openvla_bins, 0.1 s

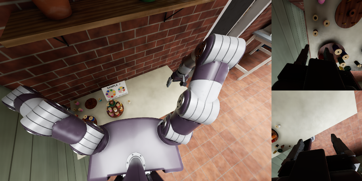R 295 -45 724, 0 51 86, 100 -8 5, 94. L -559 207 800, 0 51 86, 98 -19 11, 52. Base. Camera 1733, 0 -51 -86

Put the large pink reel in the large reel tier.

128 128 128 128 128 128 255 122 115 141 128 126 127 130 128 128 128
